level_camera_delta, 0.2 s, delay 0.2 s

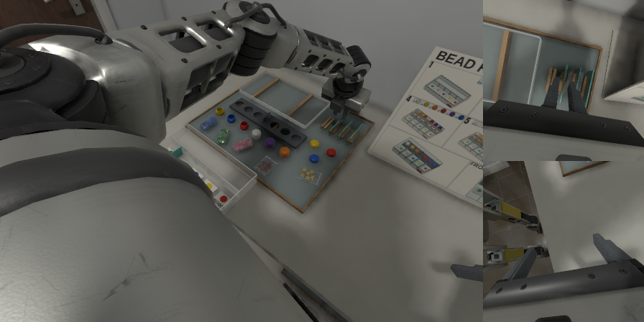R 309 400 40, -35 86 36, 71 0 70, 110. L 300 468 539, 28 91 30, 74 0 -68, 18. Base. Head 50 53. Camera 1343, 0 80 61, 100 0 0

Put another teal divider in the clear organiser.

R500500500 L501511499500500500500 B500500500
